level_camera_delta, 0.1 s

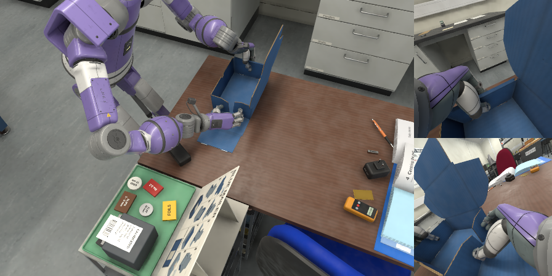R 46 982 863, 32 44 84, 93 1 -36, 57, tips 14 10 124, 21 82 125, 4 81 125, -12 82 122. L 147 981 1101, 27 94 -20, -48 -4 -88, 4, tips 15 -26 122, 25 -45 124, 4 -45 125, -12 -44 120. Base. Camera 1771, -3 80 60, 100 4 0

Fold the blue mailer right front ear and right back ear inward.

R503500507500500500487t501510500i500495500m500498500r500500500 L500501499500501500496t500477492i494514493m500509495r500499501 B500500500
